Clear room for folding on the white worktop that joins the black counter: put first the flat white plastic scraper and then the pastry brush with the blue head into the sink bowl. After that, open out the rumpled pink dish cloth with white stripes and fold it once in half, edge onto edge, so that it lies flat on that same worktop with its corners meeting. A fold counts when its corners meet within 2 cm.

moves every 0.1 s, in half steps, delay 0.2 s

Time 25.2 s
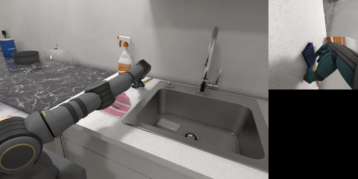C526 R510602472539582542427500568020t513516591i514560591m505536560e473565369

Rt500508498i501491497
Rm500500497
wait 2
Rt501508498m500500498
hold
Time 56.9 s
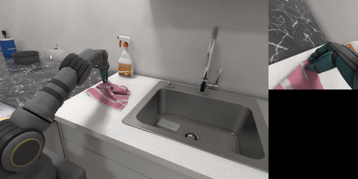C526 R456599479500600502503498600010t514528605i518550606m503551605e453544374

R525428482e512478480
R543440470502512499500i500499500e517464468
R555462459502528499500e516452457
R574484447504540500500e511442449
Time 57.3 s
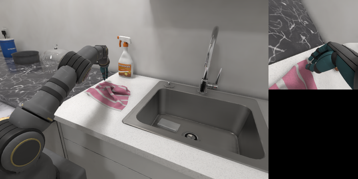C526 R458591478500600502503498600010t513528605i518551605m503551605e454542372

R590494436504544500500e508442443
R604498428504546498500e504448444
R607498424502546499500
R600500428502546499500
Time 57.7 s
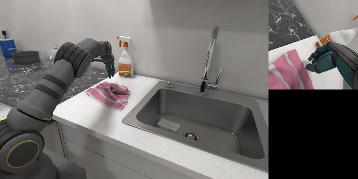C526 R469587470501600504523496597010t513528605i518551605m503551605e456533364

R590500436502542499500
R575508446502536499500
R565518456502530499500
R547538468502520499500
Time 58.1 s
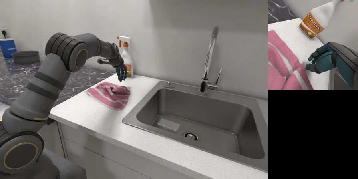C526 R487587457503600505548494588010t513528605i518550605m503551605e456526356

R528556480
R513560491
R507552496
R502530499
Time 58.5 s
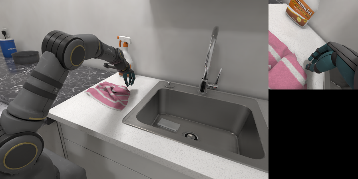C526 R496592451504600506560493580010t513528605i518550605m503551605e455525355

hold
hold
R502504499
hold
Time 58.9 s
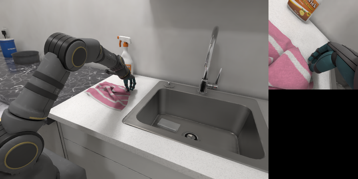C526 R496598450504600506560493580010t512529605i518550605m503551605e456526356

Rt500499499
R513504500500508500500
R529504498500516500500t500498500
R548502497500528500500
R562502494500538500500
R574502494500546500500
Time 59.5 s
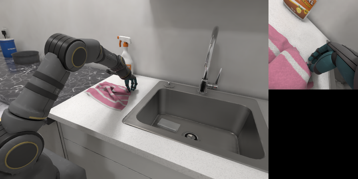C526 R499599450504600506564493576010t513528604i518550605m503551605e455526357

R576502493500548500500
R567504494499542498500
R554504494499532498500
R532504496499520498500
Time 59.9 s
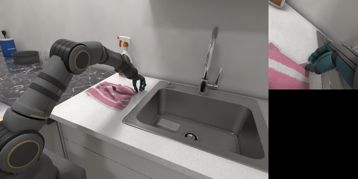C526 R511598449505600504582493557010t513528604i518550605m503551605e456530361

hold
hold
hold
R504486498t499500500i500499500m500499500
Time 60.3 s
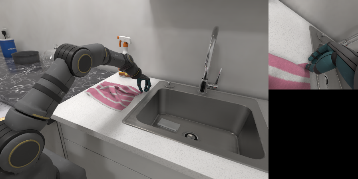C526 R516598448506600504588493547010t513528604i518550605m503551605e457534364

R500464500t500503500i500498500
R487436500t501508498i500494498m500498499
R465420498t500502500i500498500m500499500
R430436497499492503500t500499500i500502500e473458471
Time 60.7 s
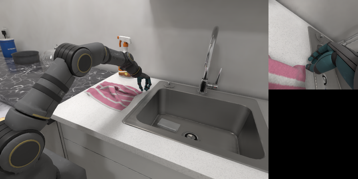C526 R516595448506600503588493547008t513529604i518549605m503550605e456534364

R401464497499486503500t499497501i500503501e466452466
R380486496497482504500
R373496496496482502500
R371498497496484502500
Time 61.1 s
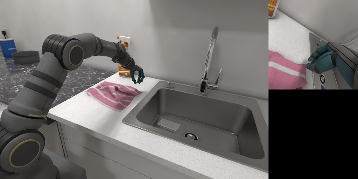C526 R504586448505600504585493551007t513530604i518549605m503549605e452527360

R373500496499484503500
R373500496499484503500
R373500496497484504500
R373500496497484504500
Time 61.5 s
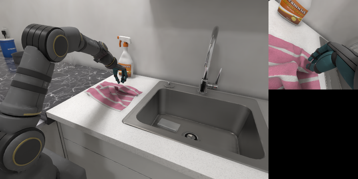C526 R481585448504600503580495560008t513529604i518549605m503549605e444520355

R373500496497484504500
R373500496497484504500
R376502496496484502500
R387514497496484502500
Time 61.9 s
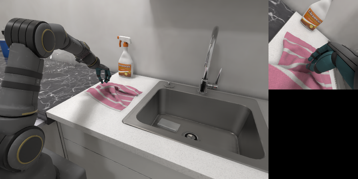C526 R458585447503600503574496568008t513529604i518549605m503549605e437517351

R405532496498486501500
R440552498
R470564498
R491558500
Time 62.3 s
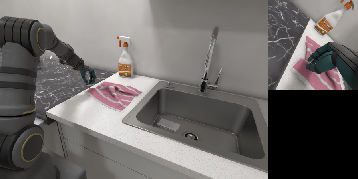C526 R439589447502600501567498574008t513529604i518549605m503549605e433516351

R499544498
R502526499
hold
hold
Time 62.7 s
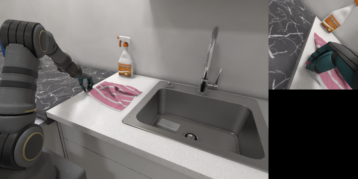C526 R437598446502600501567498574008t513529604i518549605m503549605e431518354

hold
R494502485500496500500
R485502467500490500500t500499500
R472502443500482500500
R462502425500478500500
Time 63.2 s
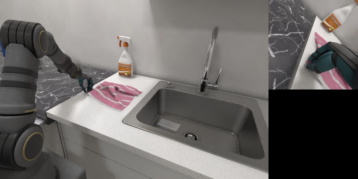C526 R436599446502600501567498575006t513530604i518549605m503549605e431518354

R456502414498474501500t500497501
R454502409498474501500
R455502411498474501500
R456502414498474501500
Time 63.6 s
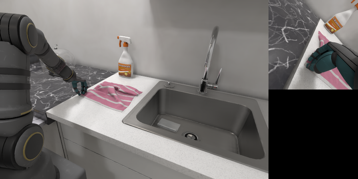C526 R430599435501600502557497582007t513530604i518549605m503549605e430513344

R465502430498478501500
R474502448498484501500t500497501
R487502471
hold
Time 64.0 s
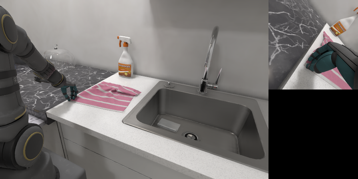C526 R422599420501600502544498590007t513530604i518549605m503549605e427510330

hold
R500504500t501497501
hold
hold
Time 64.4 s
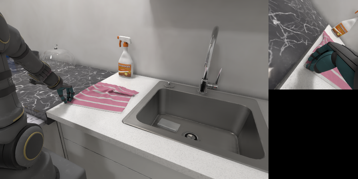C526 R420599417500600502541498591007t512530605i518549605m503549605e427509327

R502484499
R506464499
R524448494502498499500t500498500
R546446489500496500500t500501499
R570460483500486500500
R586478479500476500500
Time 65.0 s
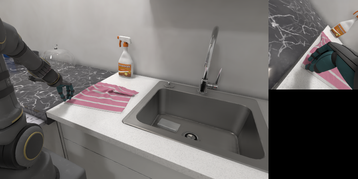C526 R421594416500600502540498591010t513527605i518549605m503549605e427509323

R604492474500468500500t499501500
R618498471500468500500
R629500469499468498500
R631500469499468498500
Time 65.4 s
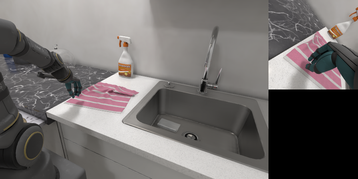C526 R435589413500600502529498596008t513528604i518549605m503549605e428509315

R632500468499468498500
R630500467500468500500
R625502467502470499500
R617502469502472499500e540506519
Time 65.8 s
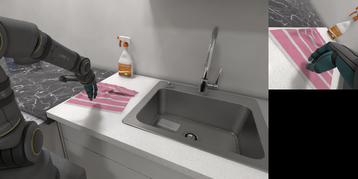C526 R457589407500600501511499599008t512529605i518549605m503549605e436510312

R602504475501474497500e537506526
R584510480499476498500
R562528485499484498500
R546548489
